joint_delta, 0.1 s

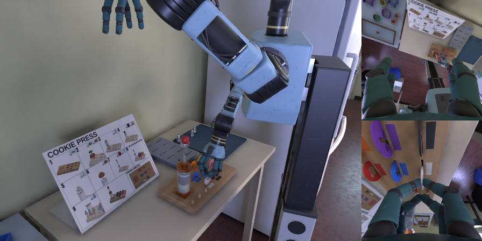R joints 24 42 -91 121 13 -58 -68, 234 -26 85, 18 36 -91, -93 37 -4, 0, tips 18 -6 130, 19 7 130, -19 4 130, -19 -5 130. L joints 136 34 -100 75 -56 115 -45, 449 194 664, 0 0 -100, 0 -100 0, 112, tips 19 66 131, 19 -66 131, -19 -66 131, -19 66 131. Torso joints 883. Base. Camera 70 902 745, 26 -87 -41, -95 -30 2

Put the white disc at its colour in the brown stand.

R496496498483495513500500t501519489i501472482m500473480r500529480 B500500500
